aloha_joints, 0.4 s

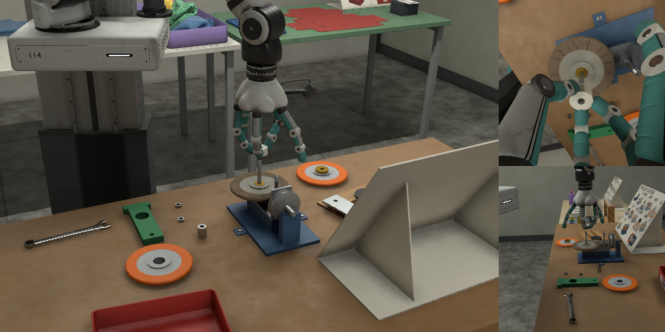R joints -58 36 107 0 36 107, 333 439 156, 0 0 -100, 65 -76 0, 22, tips 0 -19 147, 89 -29 145, 11 15 146, -11 14 147, -88 -29 145. Torso joints 861. Camera 1439 381 664, -89 3 -45, 3 100 1
[-1.012, 0.632, 1.871, 0.004, 0.632, 1.867, 0.14, 0.000, -0.019, 0.147, 0.089, -0.029, 0.145, 0.011, 0.015, 0.146, -0.011, 0.014, 0.147, -0.088, -0.029, 0.145, 0.861]

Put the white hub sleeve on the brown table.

[-0.972, 0.599, 1.857, -0.005, 0.685, 1.851, 0.04, 0.000, -0.012, 0.143, 0.089, -0.029, 0.145, 0.008, 0.012, 0.145, -0.006, 0.006, 0.142, -0.089, -0.029, 0.145, 0.861]
